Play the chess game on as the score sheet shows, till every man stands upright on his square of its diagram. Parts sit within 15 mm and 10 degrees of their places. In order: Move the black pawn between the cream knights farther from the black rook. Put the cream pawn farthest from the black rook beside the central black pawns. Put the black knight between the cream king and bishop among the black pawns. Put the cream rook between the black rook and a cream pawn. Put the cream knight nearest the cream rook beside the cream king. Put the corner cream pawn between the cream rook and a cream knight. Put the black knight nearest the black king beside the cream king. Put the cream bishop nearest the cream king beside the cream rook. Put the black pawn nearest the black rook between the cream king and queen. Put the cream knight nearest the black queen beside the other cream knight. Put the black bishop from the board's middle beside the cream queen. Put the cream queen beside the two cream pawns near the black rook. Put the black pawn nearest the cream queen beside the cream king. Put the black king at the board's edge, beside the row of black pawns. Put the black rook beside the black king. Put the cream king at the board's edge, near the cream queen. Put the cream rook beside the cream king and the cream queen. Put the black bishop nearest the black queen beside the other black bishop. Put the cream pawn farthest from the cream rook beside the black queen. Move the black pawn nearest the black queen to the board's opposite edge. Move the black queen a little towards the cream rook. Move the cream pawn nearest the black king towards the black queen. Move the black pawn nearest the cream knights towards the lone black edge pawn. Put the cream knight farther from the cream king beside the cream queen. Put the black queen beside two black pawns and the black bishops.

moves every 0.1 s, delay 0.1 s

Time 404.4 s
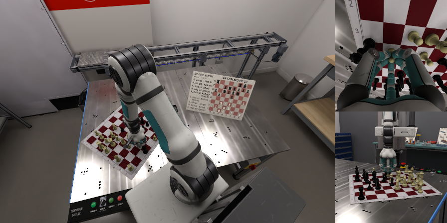C552 R458715357500600500483500599022t500481646i518495646m512516646r489515647l483495646e482557330

Rt500498500i501499501m501501501r499502500l498499501
Rm499499500
hold
Rm499499500
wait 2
R501491500
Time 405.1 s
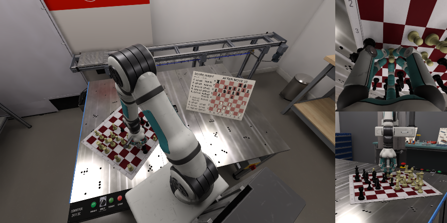C552 R458715357500600500483500599025t500479646i519494647m512517647r488517647l481494647e482557330

R500482501
R498473505500499500500
R495469510
R490475519500498500500
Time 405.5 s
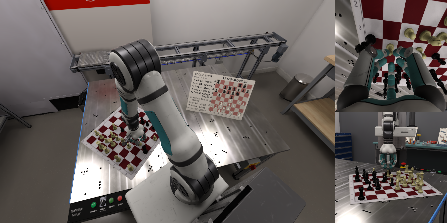C552 R457704359500600500482500598025t500479646i519494647m512517647r488517647l481494647e487550325

R486485525500497500500
R487494523499497500500
R490499517500498500500
R495500509
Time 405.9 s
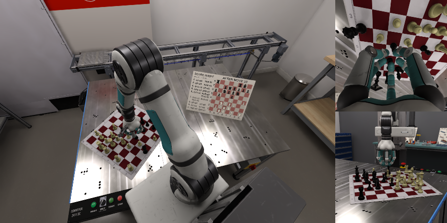C552 R451701368500600500478500598025t500479646i519494647m512517647r488517647l481494647e486552327

hold
hold
hold
hold
R501512499
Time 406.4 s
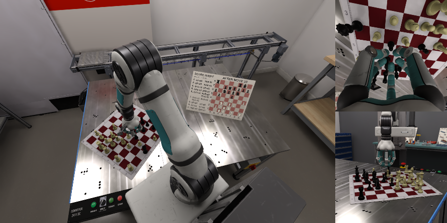C552 R450701369500600500478500598025t500479646i519494647m512517647r488517647l481494647e486552327

R501524499
R501527500
R501523500t500501500i498501500m499499500r501498500l502501500
R502516500t500505500i495502500m497496500r503496500l505502500
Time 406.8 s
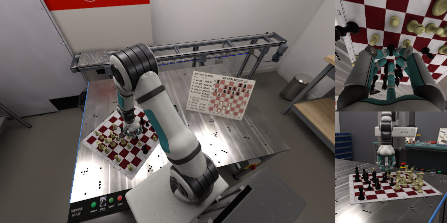C552 R450711369501600500478500598025t500479646i519494647m512517647r488517647l481494647e482559332

R502510499i495502500r503496500l505502500
Rt500505500i494502500m497496500r503496500l506502500
R501500500t500505500i494502500m497496500r503495500l506502500
R501499500t500505500i494502500m497496500r503495500l506502500
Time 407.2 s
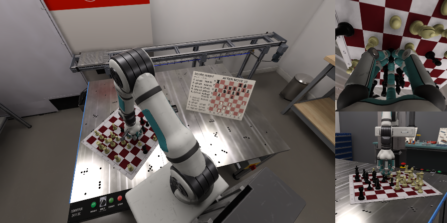C552 R450715369500600500478500598015t500484647i514496647m509513647r491513647l486496647e481561334

Rt500505500i494502499m497495500r503495500l506502499
R501498500i499500499m499499500r501499499l501500499
R501488500t500504497i491503495m496494496r505494495l509503495
R499475502t500508495i486505491m492489492r508489491l514504491
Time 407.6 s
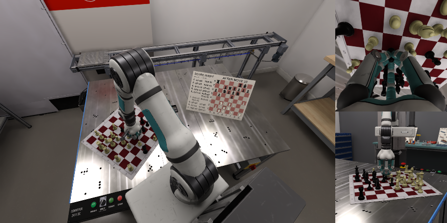C552 R450714369501600500478500598010t500488648i512496648m508511648r492511648l488496648e481560333

R494463508t500511493i481506488m490486489r511485489l519506488
R487459517t500510494i482506489r510486490l518505489
R477468528l517505489
R469481537i483506489
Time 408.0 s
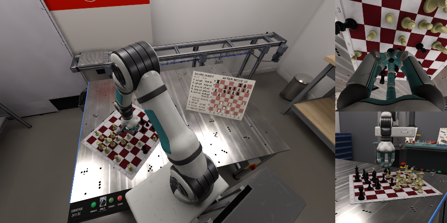C552 R445699375500600501478499598008t500488646i511496647m507510647r493510647l489497647e485554329

R466492541
R466498541
R466501541
R466503541
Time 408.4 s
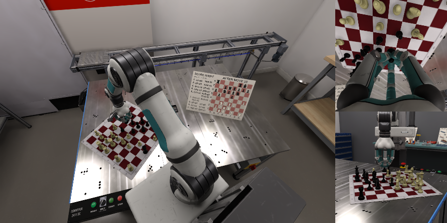C552 R430696392501600500478500598008t500488646i511496647m507510647r493510647l489497647e478566336

R467508540
R468514538
R472521534
R476526529
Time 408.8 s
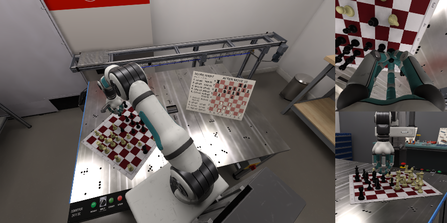C552 R415701409501600500478500598008t500489646i511496647m507510647r493510647l489497647e471587345

R483527521
R491526512
R497518505
hold
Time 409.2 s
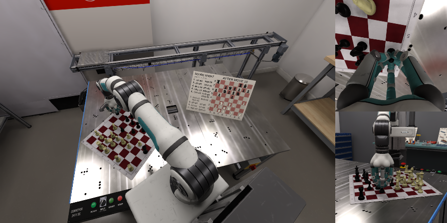C552 R409713417501600500478500598008t500489646i511496647m507510647r493510647l489497647e468604348

hold
hold
R501502500t500509495i485505491m491489492r508488492l515505491
R501505500t500504498i493502497m496495497r504495497l507502497
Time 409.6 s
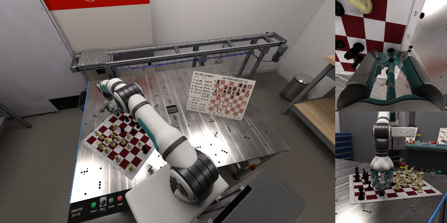C552 R408714418500600500478500598008t500488646i511496647m507510647r493510647l489497647e468605348

Rt500499500i501500500m501500500r500501500l500499500
Rl499500500
Rm500500499r500500499
R501500499t500499499i500500499m500501499r500500499l499500499
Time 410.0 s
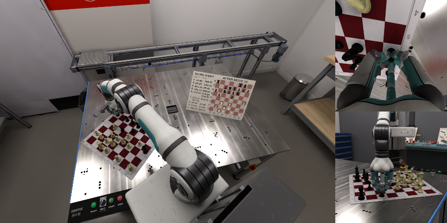C552 R408715418500600501478500598011t500487647i513496648m508511647r492511647l487496648e468605348

Rt500498499i502499499m501502499r499501499l498499499
Rt500494500i506498500m503505500r497505500l494498500
Rt500493500i509497499m504506500r495507500l491497499
Rt500495501i507498500m503504501r496505501l494498500
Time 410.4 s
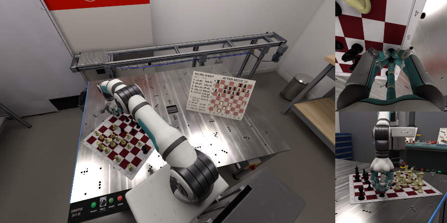C552 R408715417500600500478500598020t500482646i517495647m511515646r490515646l483495647e468605348

Ri503499499r498502500
Ri500500501
Ri499500500l501500500
Rl501500500
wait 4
R502498500
hold
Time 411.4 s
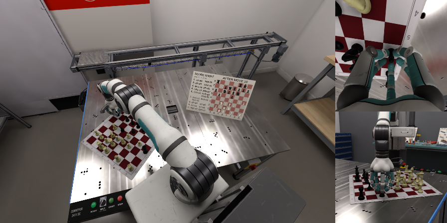C552 R408715418500600501478500598025t500480647i519494647m512517647r488517646l481494647e468605348

hold
hold
R502487498
R504475496t500499500i501500500m501501499r499501500l498499500
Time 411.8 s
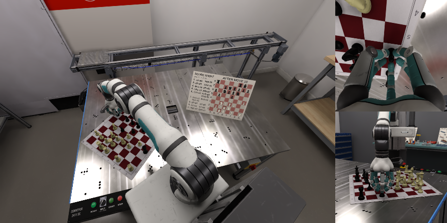C552 R409713417501600500478500598025t500480647i519494647m512517647r488517646l481494647e468603348

R511465488t500496500i504499500m502503499r498503500l496499500
R519464478
R526469469m502503500l497499500
R531479463
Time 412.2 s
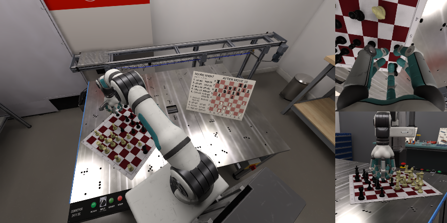C552 R416699409500600501478499598032t500476647i523493646m514519646r486519646l477493647e472581343

R534487460
R534492459
R535496459
R535497459
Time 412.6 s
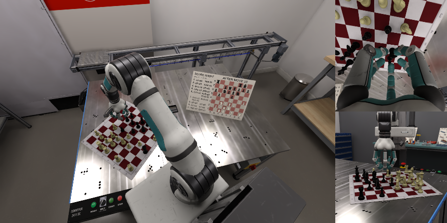C552 R430695391500600501478499598033t500476647i523493647m515520646r486520646l477493647e479563334

R535498458
R534499458
R534500459
R535499459
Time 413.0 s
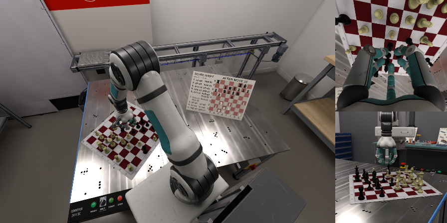C552 R445695373500600501478499598033t500476647i523493647m515520646r486520646l477493647e486551326

R535499459
R535499459
R534500459
R533500461
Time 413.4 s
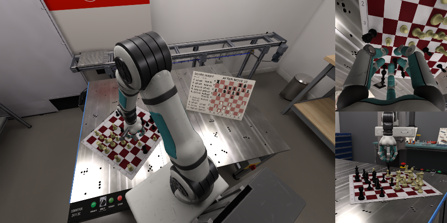C552 R460695355500600501478499598033t500476647i523493647m515520646r486520646l477492647e493543318

R527500468
R520500477
R511500488
R504500496
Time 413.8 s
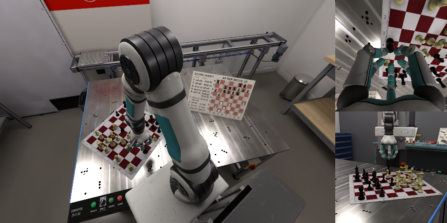C552 R468695345500600501478499598033t500476647i523493647m515520646r486520646l477492647e497540313

hold
hold
hold
hold
R502511500
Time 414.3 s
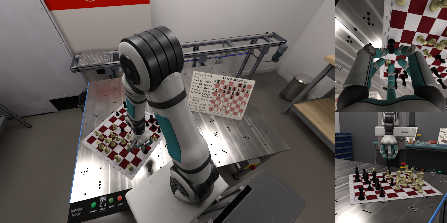C552 R468696344500600501478500598033t500476647i523493647m515520646r486520646l477492647e497540313

R502523500
R501527500
R501524500t500502500i498500500m499499500r501499500l502500500
R501517500t500506500i495501500m497496500r503496500l505501500
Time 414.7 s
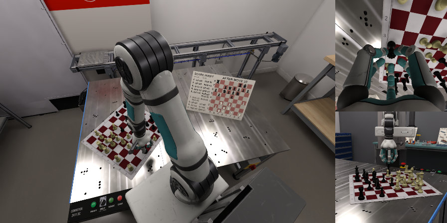C552 R468705344501600500478500598033t500476647i523493647m515520646r486520646l477492647e489547321

R501510500
R502504499t500506500i495502500m497496500r503496500l505502500
R502501499t500506500i495502500m497496500r503496500l505502500
Rt500506500i495502500m497496500r503496500l505502500
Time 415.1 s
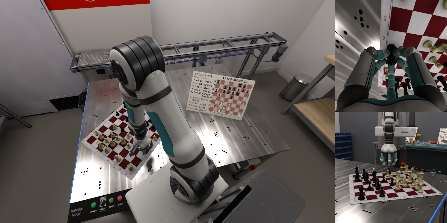C552 R468709344500600500478500598022t500482647i518494647m512516647r489516647l482494647e488549323

Rt500506500i495502500m497496500r503496500l505502500
Rt500506500i495502500m497496500r503496500l506502500
Rt500503500i495502500r500499500l506502500
R501498500t500501499i499500499m500500499l506502499
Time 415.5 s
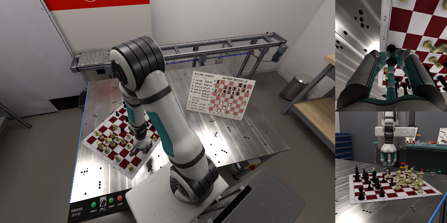C552 R468709344500600500478500598013t500488648i514495648m509513647r491513648l487496647e488549323

R500490499t500505497i494502497m497495497r504495497l505502497
R497481498t500510494i489503493m493490493r508490493l510503493
R487474495t500513493i483505490m490485490r511485490l515504490
R476475492t500513493i483505490m489485490l515504490
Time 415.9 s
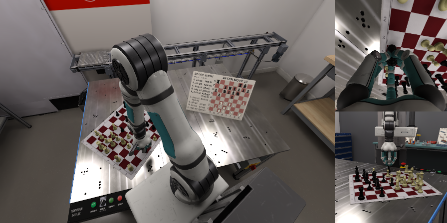C552 R467704344500600501478500598012t500489647i513496647m509513647r491512647l488497647e491544317

R470493490
R470513489
R480522493m490486491
R492520497
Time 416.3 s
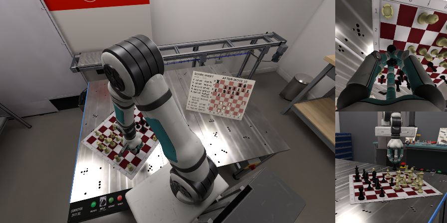C552 R454704340501600501478500598011t500489647i512496647m509512647r491511647l489497647e483548316

R499511499
hold
R501499500
hold
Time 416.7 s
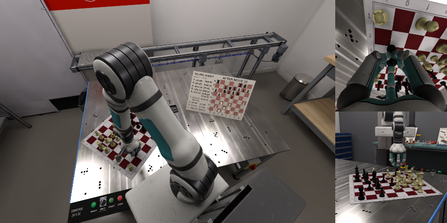C552 R453708339501600501478500598011t500489647i512496647m509512647r491511647l489497647e481550317

Ri485506490r511487490
hold
R501501500t500506497i492503496m495493496r506493496l508502496
R501504500t500499500i500499500m500499500r500499500l500500501
R502504499m500501500r499500500l499500500
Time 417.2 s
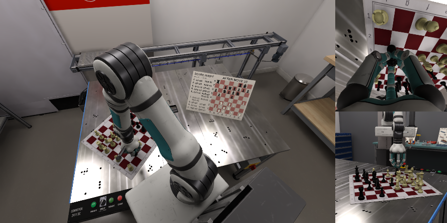C552 R453709339500600501478500598012t500489647i513496647m509513647r491512647l488496647e480550318

Ri501500500m500501500r500500499
Rt500500499m500501499r500501499l499500499
R501500500t500499499i501500499m501501499r500501499
Rt500494499i505499499m503504499r497504499l495498499
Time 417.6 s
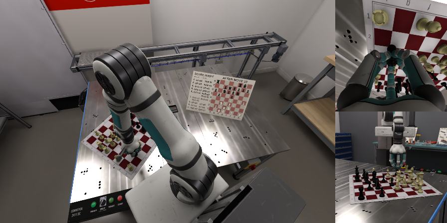C552 R453709339500600501478500598015t500487647i514495647m510514647r490513647l487496647e480551318

Rt500489499i509497499m506507499r495508499l492497499
Rt500488500i511496500m507508500r494510500l490496500
Rt500492500i507498500m504505500r496506500
Rt500497501m501501501r499502501
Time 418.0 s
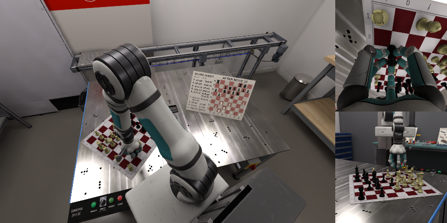C552 R453710339500600501478500598035t500476646i523492646m516521646r485521646l478493646e480551318

R502493500m499499500
R502482500r501499500
R505470503t500503500i497501500m498498500r501498500l503501500
R510461509t500505500i496501500m497496500r503496500l504502500
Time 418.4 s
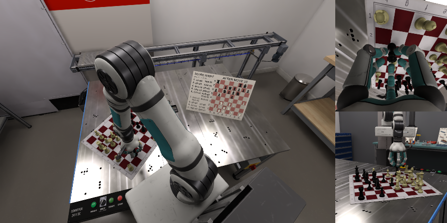C552 R454702340500600501478499598034t500476647i524493646m515520647r485521646l477492647e485546314

R520465517
R530478527t500502499i498500499m498498499r501498499l502501499
R536491533t500506498i493502497m495494497r504494497l508502497
R539498535t500500499i499500500m499499500r501499500l501500500
